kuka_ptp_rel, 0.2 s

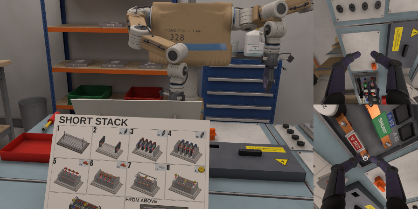R joints 77 -8 -100 60 -77 -7 9, 388 -40 61, 0 0 -100, -86 52 0, 19, tips 0 -18 146, 0 18 146. L joints 119 49 -119 117 -75 13 -25, 347 332 226, 0 0 -100, 100 0 0, 24, tips 0 20 146, 0 -20 146. Torso joints 628. Base. Camera 1551 25 537, -94 -12 -32, -13 99 1

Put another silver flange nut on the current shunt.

R: PTP_REL {A1 3.94, A2 1.33, A3 -2.62, A4 4.96, A5 0.68, A6 3.79, A7 3.43}
R: GRIP(21.1)
R: SET_thumb({thumb_x 0.0, thumb_y -1.2, thumb_z 0.1})
L: PTP_REL {A1 0.06, A2 -0.01, A3 0.03, A4 0.04, A5 -0.04, A6 0.05, A7 0.04}
L: GRIP(24.3)
